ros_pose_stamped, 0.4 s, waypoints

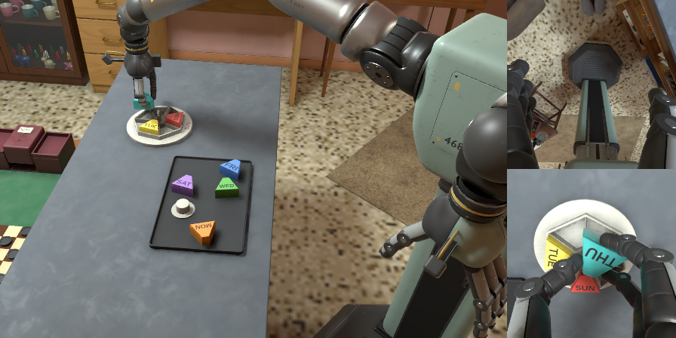R 262 -852 92, 0 1 -100, -68 -74 -1, 103, tips 0 -18 145, 23 18 147, 0 103 128, -23 18 147. L 406 63 315, 0 0 -100, 0 -100 0, 126, tips 0 76 145, 23 -74 147, 0 -74 147, -23 -74 147. Base. Camera 852 140 836, -54 -51 -67, -71 70 4
right_pose: {position: {x: 0.2620, y: -0.8516, z: 0.0923}, orientation: {x: -0.932, y: 0.363, z: 0.000, w: 0.004}}
right_gripper: {position: 0.1030}
right_thumb: {thumb_x: 0.0000, thumb_y: -0.0177, thumb_z: 0.1451}
right_index: {index_x: 0.0230, index_y: 0.0179, index_z: 0.1467}
right_middle: {middle_x: 0.0000, middle_y: 0.1030, middle_z: 0.1283}
right_ring: {ring_x: -0.0230, ring_y: 0.0175, ring_z: 0.1466}
left_pose: {position: {x: 0.4059, y: 0.0627, z: 0.3148}, orientation: {x: -1.000, y: 0.000, z: 0.001, w: 0.001}}
left_gripper: {position: 0.1261}
left_thumb: {thumb_x: 0.0000, thumb_y: 0.0757, thumb_z: 0.1449}
left_index: {index_x: 0.0230, index_y: -0.0741, index_z: 0.1465}
left_middle: {middle_x: 0.0000, middle_y: -0.0741, middle_z: 0.1465}
left_ring: {ring_x: -0.0230, ring_y: -0.0741, ring_z: 0.1465}
base: {forward: 0.0000, left: 0.0000, turn_left: 0.000}

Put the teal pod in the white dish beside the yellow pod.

right_pose: {position: {x: 0.2619, y: -0.8535, z: 0.0870}, orientation: {x: -0.932, y: 0.363, z: -0.003, w: 0.000}}
right_gripper: {position: 0.0881}
right_thumb: {thumb_x: 0.0000, thumb_y: -0.0125, thumb_z: 0.1432}
right_index: {index_x: 0.0230, index_y: 0.0146, index_z: 0.1458}
right_middle: {middle_x: 0.0000, middle_y: 0.1031, middle_z: 0.1282}
right_ring: {ring_x: -0.0230, ring_y: 0.0128, ring_z: 0.1458}
left_pose: {position: {x: 0.4058, y: 0.0631, z: 0.3148}, orientation: {x: -1.000, y: 0.000, z: 0.001, w: 0.001}}
